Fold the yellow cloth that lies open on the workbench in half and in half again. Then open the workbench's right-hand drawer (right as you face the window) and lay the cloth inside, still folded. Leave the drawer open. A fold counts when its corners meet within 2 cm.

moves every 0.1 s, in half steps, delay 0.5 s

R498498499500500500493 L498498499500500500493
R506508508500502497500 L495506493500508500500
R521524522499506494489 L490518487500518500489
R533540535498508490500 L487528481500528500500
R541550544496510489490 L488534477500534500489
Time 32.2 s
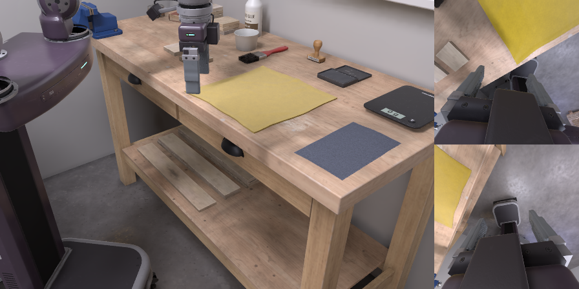C533 R492585449500600500485500401094e431494442 L485593547500600500486500401094e434490537

R543552548497512487500 L486538476501536498500
R545552550497512487489 L485540475501538498490
R546552548497510487500 L485540475498538499500
R546554548499510486489 L485538475498538499489
R546554548497512485500 L486538473500538500500
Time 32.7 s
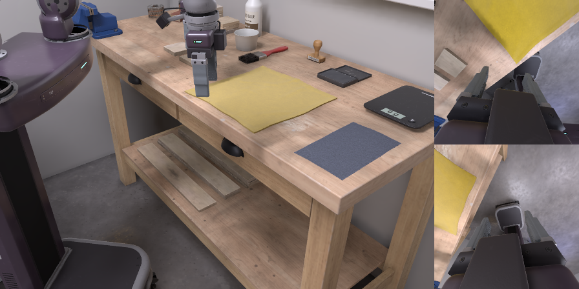C533 R497591455505600498480499402066e434498445 L483597544499600500470500404065e435491536

R546552548497512485494 L486538473500538500494
R541546544497510487500 L486534476500534500500
R533538535499508489500 L488528480500528497500
R521524522499506492500 L490516487500518497500
L494504495
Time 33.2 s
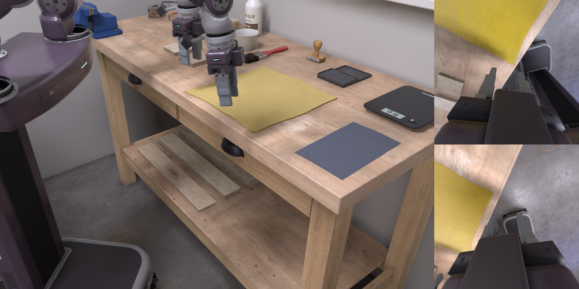C533 R510606468515599494470499405044e444511454 L480609537500600500439500421044e439495534

L497498497
R498498499
hold
hold
hold
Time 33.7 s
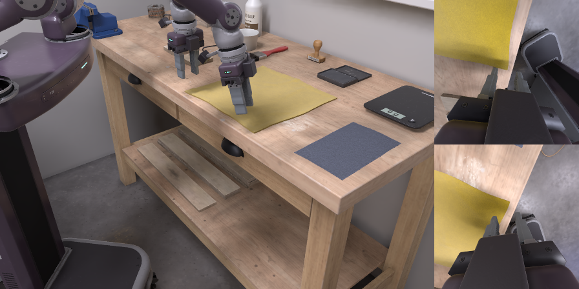C533 R519617477522597490462499408038e450525462 L477616532500600500421500439038e443499531

hold
R495496496 L497496497
hold
hold
L497498497
hold
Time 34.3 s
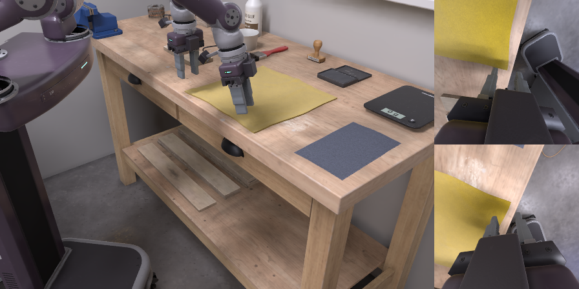C533 R519617477522597491462500407038e450525462 L477616532501600500421500439038e443499531

R498500499 L497502500
R503514500 L499518502
R507528501 L499536502500500503500
R509536502 L497544503
R509536502501498498500 L499540504
R506528499 L496532502
R501520496 L496524499
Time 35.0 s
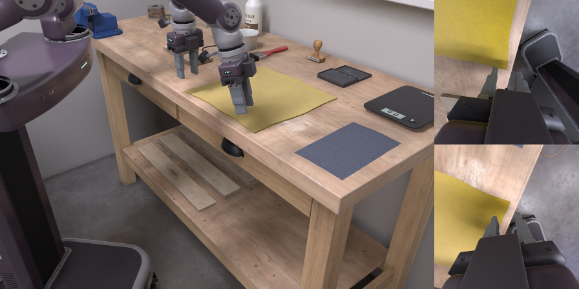C533 R519616477522597491462500407038e450525462 L477616532501600500421500438038e443499531

R500512497 L497514497
R500506497500500500500 L498504499
R500504497 L498502499
R498504499 L498502499
R498504499 L498504499
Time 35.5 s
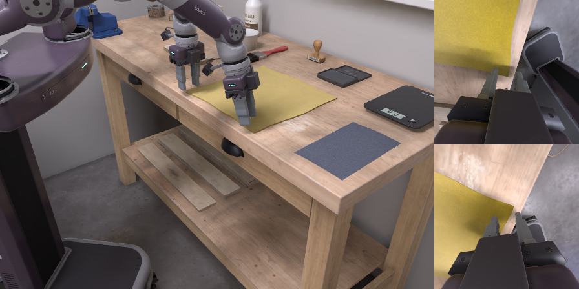C533 R522625478522597491463500407038e453533463 L477627533499600500421499438038e449506532

R498502499
L497500497
R498500499
hold
hold
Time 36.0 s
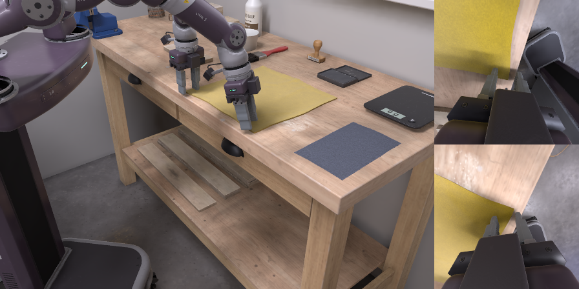C533 R522628477522597491463500407038e454535463 L477629533499600500421499438038e451508532

hold
R498500499 L497500500
R500502497 L497502500
R500504497 L498504499
R498504499 L498504499
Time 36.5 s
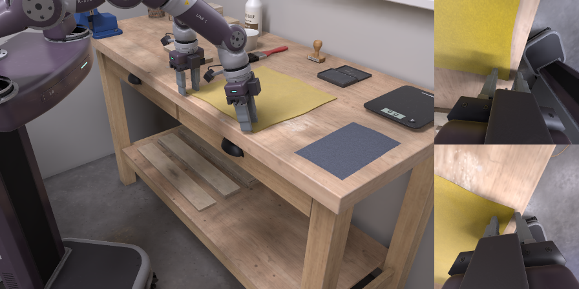C533 R522629477523597491463500407038e454536463 L477630533499600500421499438038e451508532

hold
hold
hold
R500504497
hold
L498504499
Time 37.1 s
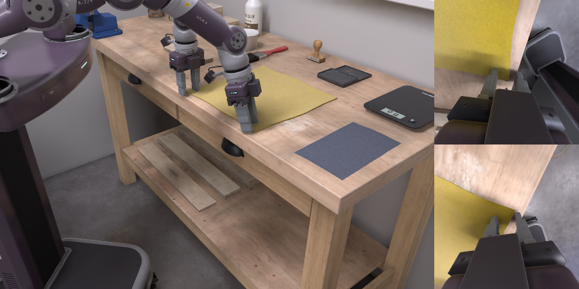C533 R523630477523597491463500407038e454537463 L477631533499600500421500438038e452509532

R497504497
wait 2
R498504499499500502490 L498502499500500500490
hold
R498504499500500500489 L500504500499500502485
R501504498 L499502502
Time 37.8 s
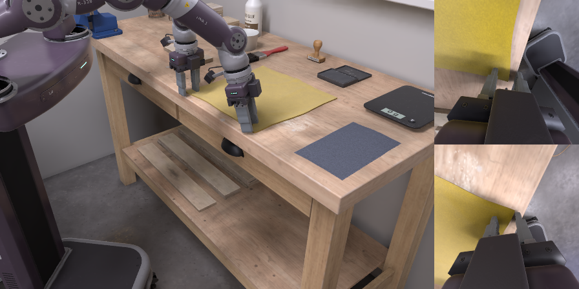C533 R523630477523597492463501407038e454537463 L477631533500600500421500438038e452509532

R501504498498500499490 L499502502500500500491
R503504500 L500504503
R501504498499500502495 L500502503499500502495
R503504500499500502495 L502504501499500502495
L502504501502500501500
hold
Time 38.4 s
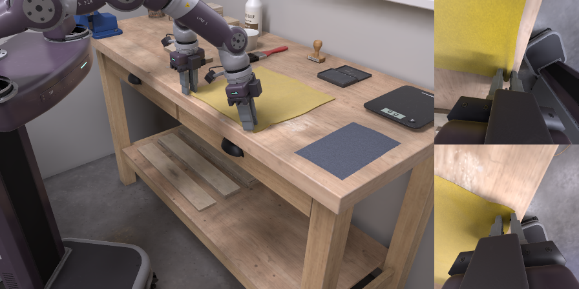C533 R523630478523597492463501407019e454538463 L478631534500600500421500438019e452509532

hold
R500502497498500499490 L497500500500500500490
R495486493501502498500 L493484496
R490464490504502498500 L485464493
R481438485505504497500 L479440488
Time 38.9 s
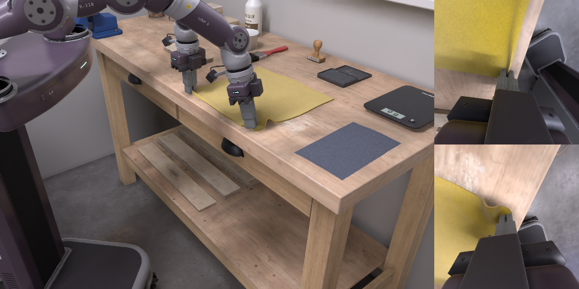C533 R524630478522597492463500407003e455539463 L478631534500600500421500439004e452509532

R474422478507504498500 L474424484
R471416476507506498500 L471418482
R472418474508506499500 L471418479
R472420474510508498500 L469420477
R470422473511508499500 L468422476
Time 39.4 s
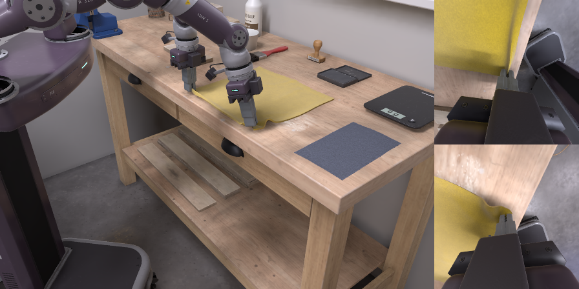C533 R523627477523597493462502408003e454534462 L478627534500600500421500438004e449506532

R468422473513508497500 L466422475
R474428478514510496500 L472428480
R503460500517514496500 L502460501
R534500525521516497500 L532498527
R554534539519514495500 L552530540
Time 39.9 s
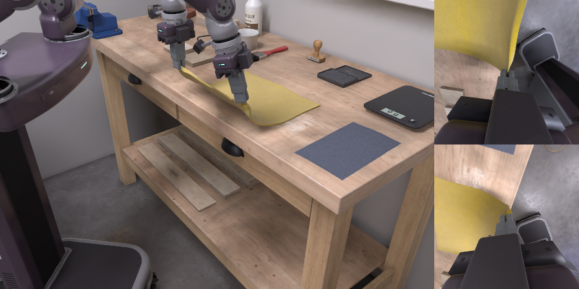C533 R516606472525597499457510410003e445513456 L471607529501600500421501438004e432491529

R557550541518512494500 L555548543
R551556539515510494500 L549556541
R543554536514508493500 L540556536
R532544527509506495500 L530546527
R523530516507504495500 L520532516
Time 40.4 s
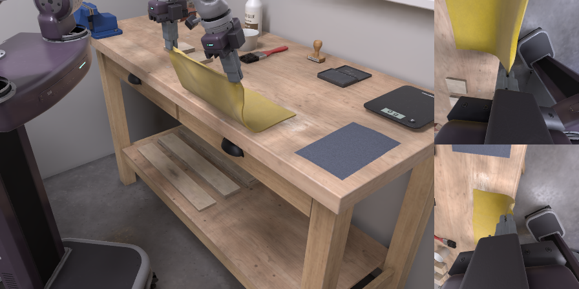C533 R514594471529595510448524418003e440505451 L469594527500600500421500439004e423486529

R512514507 L509514508
hold
L497498500
hold
hold
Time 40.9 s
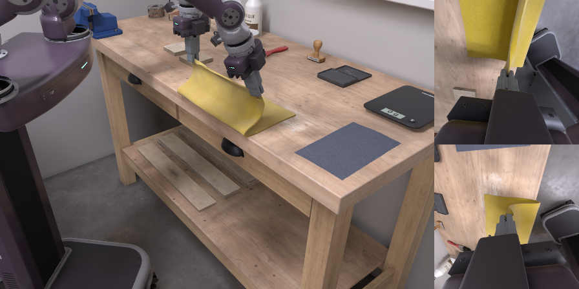C533 R527608481533593519442535426002e450520455 L482608537499600499421499439004e440495534

hold
hold
hold
hold
R509504505508504496500 L509506505
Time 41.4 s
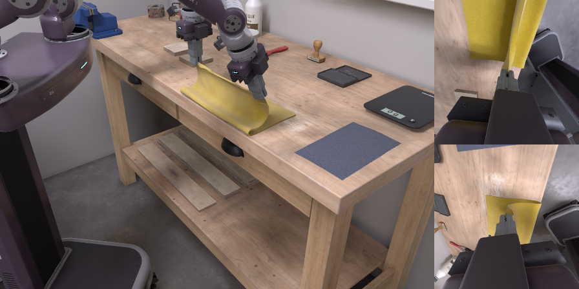C533 R529610482534592520442537427002e451523455 L483610539500600500421500439004e442497534

R523512513515508494500 L522516511
R538520520522510489500 L536526519
R545522524527512486500 L545532524501498498500
R548524527530514486500 L547536525
R547526525530514486500 L544536526
R544536526522510489500 L539542525
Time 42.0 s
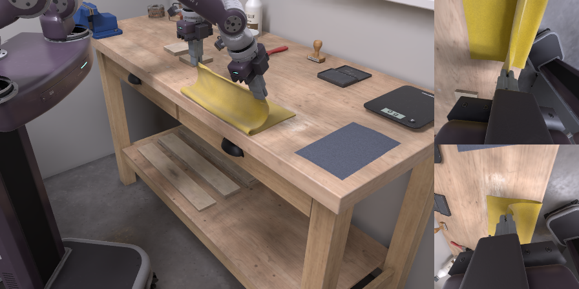C533 R530610482535591522442539429002e451523455 L484610539500600500421500438004e443498535

R539542525514506493500 L532546521
R529540521507504495500 L522540518
R518528512504502495517 L514528511500498500516
R506512505
R500500500 L500498500501500498500
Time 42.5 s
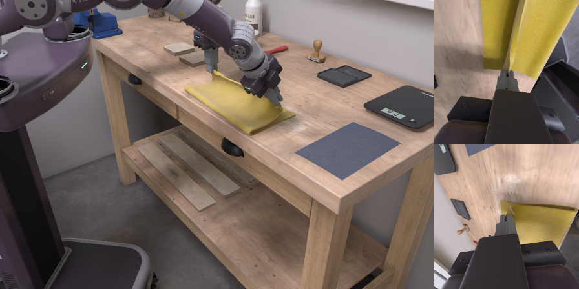C533 R542617489546581537440559447002e456536454 L496619545499600500422499438004e454508539

R497496500 L500492500
R499490502 L502488501
R496468505495492496500 L505468504500490500500
R488446508489484491503 L505452507500480500500
R471452513485478490500 L501452506500472500500
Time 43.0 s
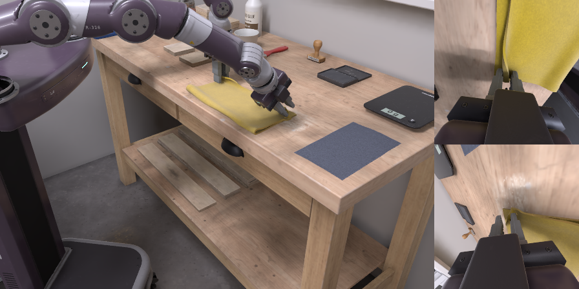C533 R549626494550577540440564452019e459551456 L502629550499600500422499437020e460517542

R454472519482474490500 L498464506498468499504
R444488524481472492500 L497480503497468500500
R440494526479472494503 L499490502497466500504
R436498528479472494500 L498494499497466500500
R435498529481472492500 L498494499497468500500
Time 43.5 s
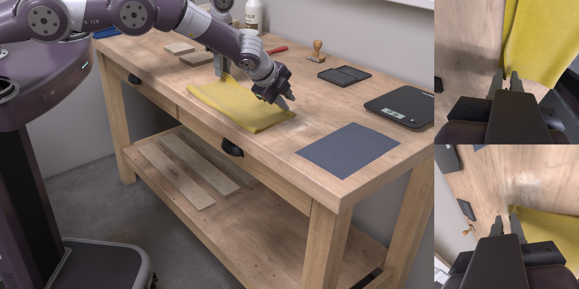C533 R549620495551576540445564446023e458546456 L503623551499600500427500432020e458513542

R433498528479470491500 L497494500497468500500
R433498528478470492505 L496494502497466500504
R435498529479472494500 L496494502496466499500
R435498529479472494500 L496494499496468499500
R435498529479472494500 L496496499497468500500
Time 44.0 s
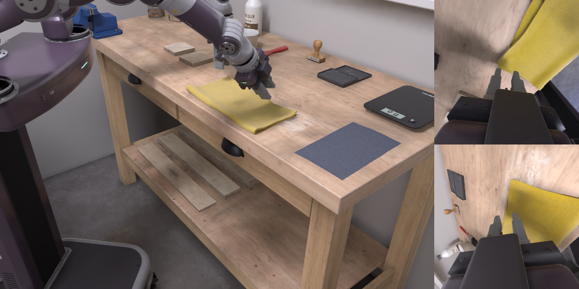C533 R535616502547580538467556424025e452532461 L503618552500600498452498413025e456511543

R433500528479472494504 L497496500497466500505
R434498526481472492500 L497496500498466499500
R437496529481472492500 L496496499498468499500
R436498528481472492500 L494496501497468500500
R436498528479472491504 L496496502497466500504
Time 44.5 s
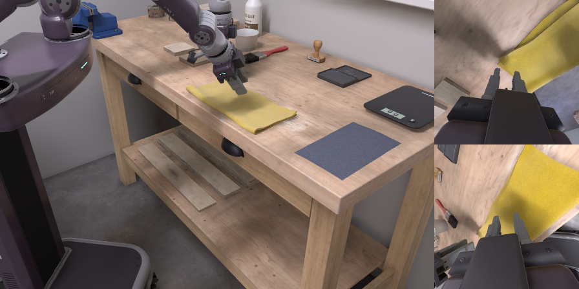C533 R518616510544583535493541409030e444523467 L503617552501600495481495402029e455510544

R437498529478472492500e466490526 L497496500497466500500
R437496529478472492500e466490526 L496494499496468499500
R436498528481472492500e461496522 L496494502496468499500e497496503
R436498528481472492504 L496496502497468500504
R436498528479472491500 L497496500497466500500
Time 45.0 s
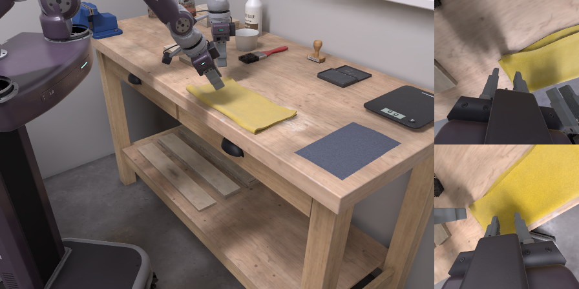C533 R501616518542586530520523405034e436516474 L502616553503600493512493401034e454509545

R439496527481474492500 L497496500497468500500
R445498522484478494500 L496498499497472500500
R458498517487482494500 L497496500498478499500
R477500509493490496500
R492500501497496500500
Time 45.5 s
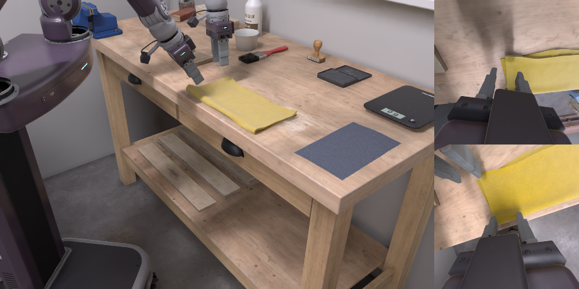C533 R484615527542588524546503411042e426514480 L502616554505599491543490410042e453508546

L497500497500500500500
hold
L500498497502500501484
L514504493506502505500
L527514489511504509500
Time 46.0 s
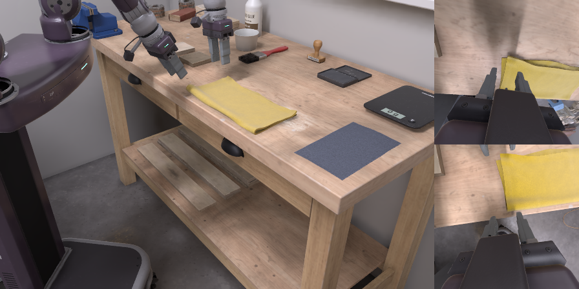C533 R472615533543588520561488422042e418513484 L502615554507599491562488422042e452507546

L530522488514506509500
L524530489512504507500
L514538493507502504500
L504540495
L498534499
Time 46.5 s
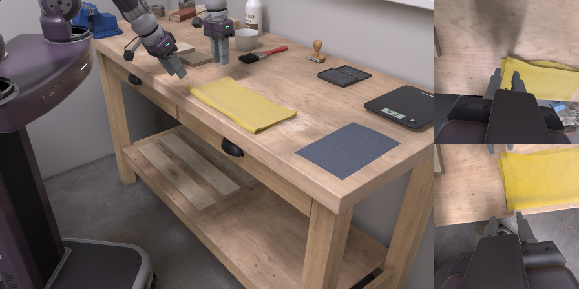C533 R472615533543588520561488422042e418513484 L503616554505600492561491422026e454509545

L498524499
L498512499
L497504497
L496500499
hold
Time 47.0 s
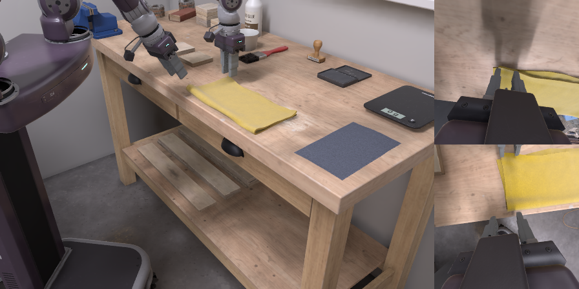C533 R472615533542588520562488422042e418513484 L509625552499600500559501420026e462518542

L498500499
L498500499500500500494
L500500497
L500498497500500500495
L499498494
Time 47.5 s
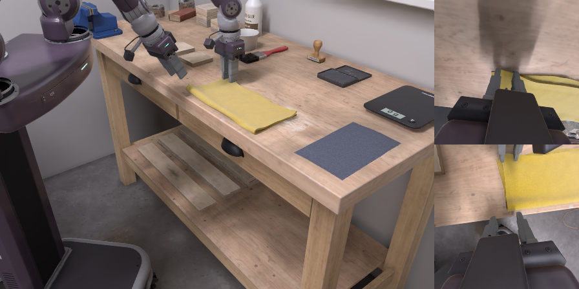C533 R472615533542588520562488422042e418513484 L509629552500600500559500419026e463521542

L499498494500500500495
hold
L501498496500500500495
L501498496500500500495
L501498496
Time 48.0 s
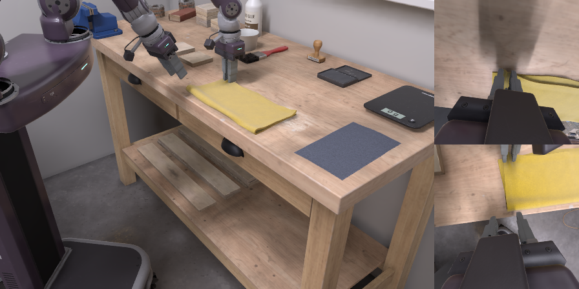C533 R472615533542588520562488422042e418513484 L509629552499600500559500419015e463521542

hold
hold
L497498497501500498490
hold
L498498499
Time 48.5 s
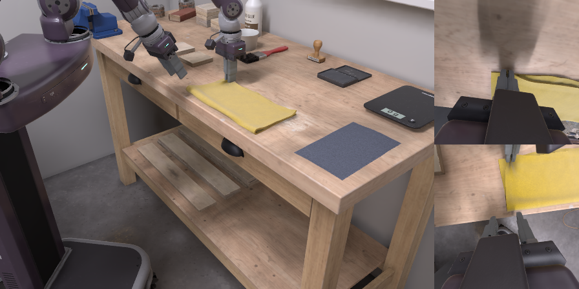C533 R472615533542588520562488422042e418513484 L510629551499600500559500420004e464521542

L498496499
L494488498
L488478495498500499500
L482470490
L480468489
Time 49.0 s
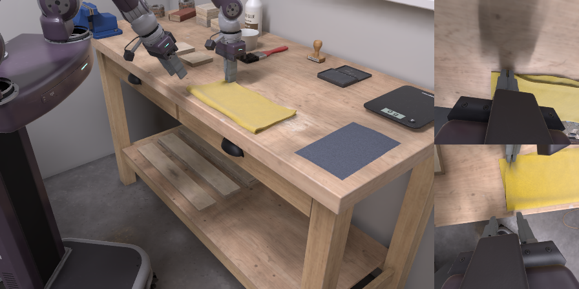C533 R472615533542588520562488422042e418513484 L510629550500600500559500419004e464521542

L484490492
L490520497
L498528499
L503520500500500500512
L499508502
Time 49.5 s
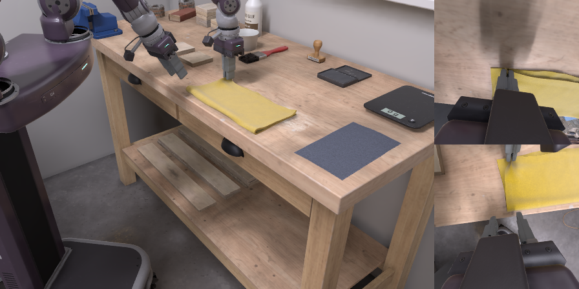C533 R472615533542588520562488422042e418513484 L508626550501600500559499419004e461517541

L495500503500500500514
L493498505
L495498503
L496494502
L497488500501500498505
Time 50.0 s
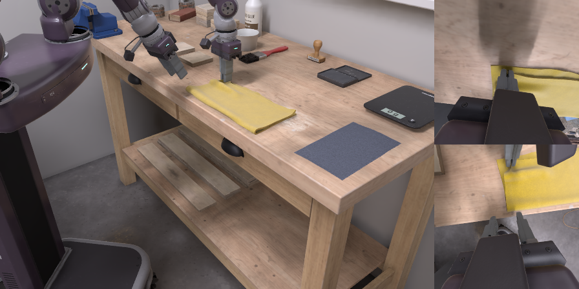C533 R472615533542588520562488422042e418513484 L506629549500600500559500419012e462519541

L498478499
L498466496500500500509
L501452493
L502444494500500500504
L502450494
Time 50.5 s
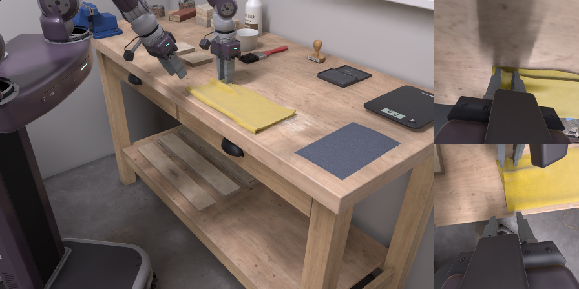C533 R472615533542588520562488422042e418513484 L506629550500600499559500419026e462519542

L501464496
L498482496
hold
hold
R501500498 L496500502498500499500
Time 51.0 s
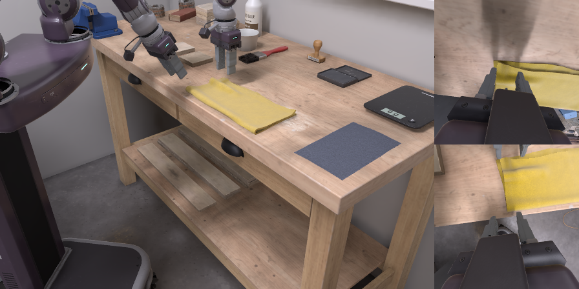C533 R472615533542588520562488422042e418513484 L506619550500600500559500419044e458512541

R513516500500498500500 L487508513494498495500
R526534503 L477518522491494492500
R532544505500496500500 L473528527489490491500
R532542505 L478532523489492491500
R525534505501498498500 L487540513492496494500
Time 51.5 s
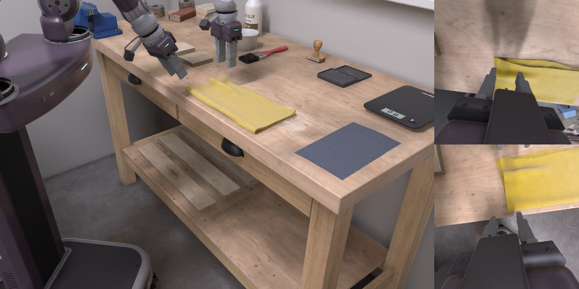C533 R472615533542588520562488422042e418513484 L506615549500600499559500419044e457510540

R516526503 L494546501
R507516501 L499540494
R503506500 L499530494
R500502500 L498518496
R500502500 L498506499
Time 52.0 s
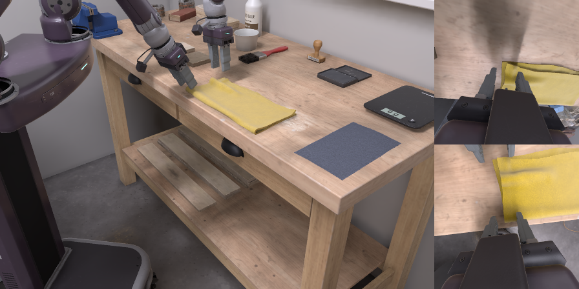C533 R480625534542589520563488424042e424521487 L502622555507599491563488423044e455511546

R500502500 L498502499
R500502500 L498504499
R500502500
R500504500502500501490 L498504499500500500489
R501502498 L500504497
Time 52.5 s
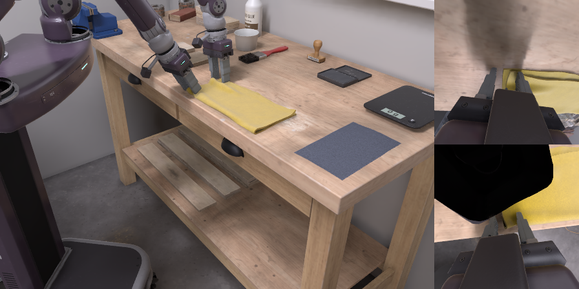C533 R482629535542588521564488424042e427526488 L502630554508599490563488424043e458517548

R501502496500500500490 L501502496500500500485
R501500496 L501502493
R501502496500500500490 L499502494500498500490
R501502496 L499502494
R501502496500500500494 L498502496502500501494
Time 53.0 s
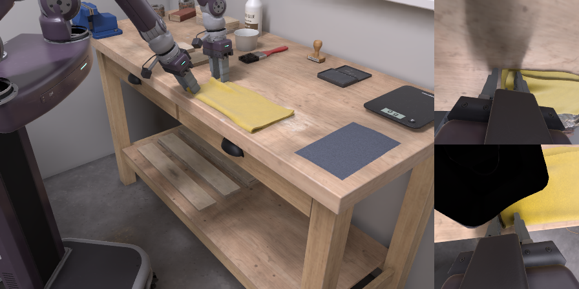C533 R482629535542588521564488424032e427526488 L502631554508599490563488424033e459518548

R502502494500500500494 L499502494502500501494
hold
R501504496
hold
hold
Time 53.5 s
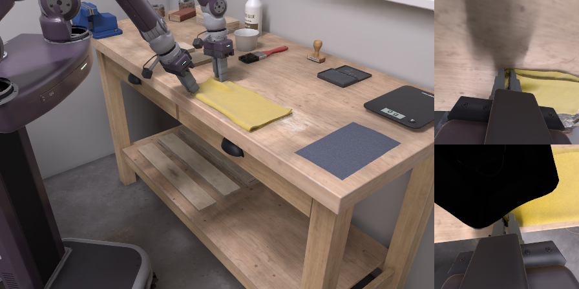C533 R483629534542588521564488424006e427526488 L503630554508599490564487424007e459518548

R497482500 L497484500
R493458505 L493460505
R488432511 L487432510
R481414513 L483412514
R479406516 L480404518
R479408519 L479406519
R481410520 L481408520
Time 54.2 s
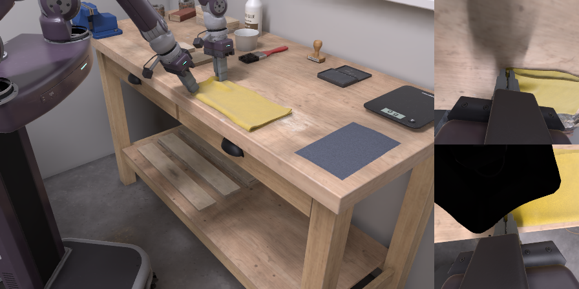C533 R483628534542588521564488424006e427525487 L503629554508599491564488424006e458517547

R486416514 L487414515
R510444485 L510442485
R535480454 L535478454
R551514438 L549514437
R553536435 L552536434
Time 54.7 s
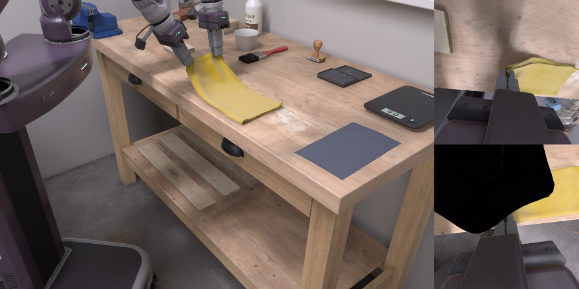C533 R479606538542588521564488424006e421511485 L499608558508599491564488424006e447502547

R549550440 L548550438
R542554446 L543554445
R529544459 L531546456
R518530471 L520532470
R508514484 L508514484
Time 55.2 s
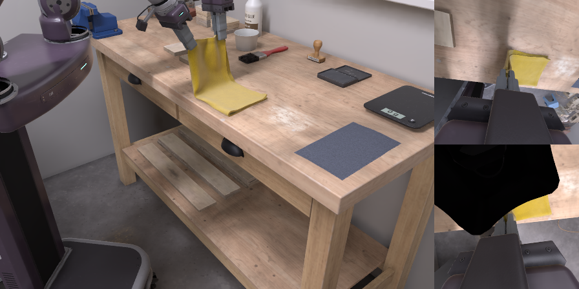C533 R484596532542588521564488424006e421505479 L504597552508599491564488424006e446499543

R501504493
hold
L498498499
hold
R501500496 L502500494
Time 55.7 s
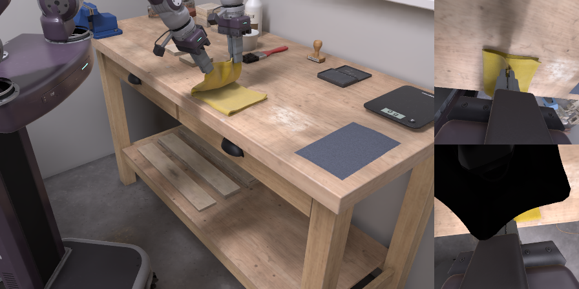C533 R495608520542588521564488424006e430511476 L515610539507599491564489424006e457509537

R507506485 L507506485
R516512474500498500500 L514512473
R523518462 L526520459
R530522454 L532526451498498499500
R531526453500498500500 L533528450
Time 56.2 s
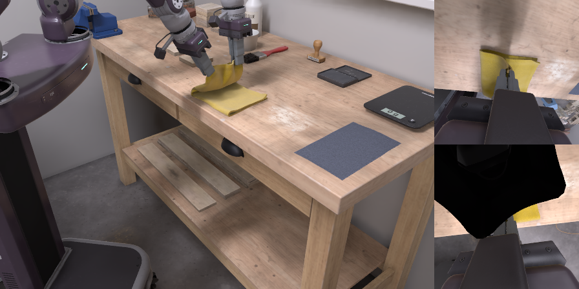C533 R496609519542588521564488424006e431511475 L515610539507599491564488424006e457510537

R530528457 L532528454
R526536462 L529536459
R523538469501500498500 L524542465
R516532477 L516536477
R507522485500500500522 L510522485500498497522
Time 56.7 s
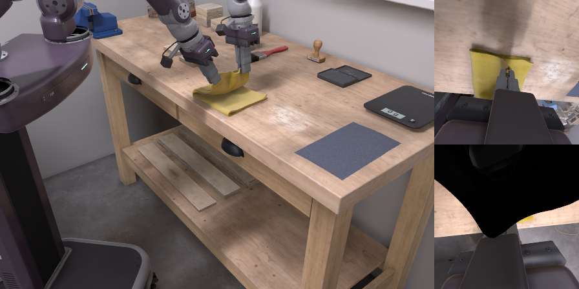C533 R501613512541589521565488425006e435513472 L521615531507599491565488425006e462516533

R501508493
R498498496 L498498496500500500500
R500492497 L498492496
R495484493501502498500 L501490496
R484464482506510502500 L501486496
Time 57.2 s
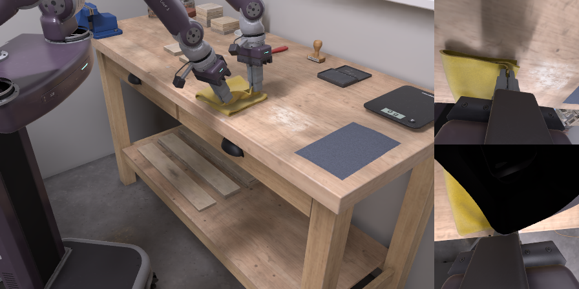C533 R508623503541588522565488425006e443520469 L528625521507599491565488425006e468527528

R473452476510518503505 L498480496
R472462477514524501500 L499474494
R477478481518528500504 L501474496
R483490483518530500500 L500474497
R483494483520530498504 L498474499500500500503
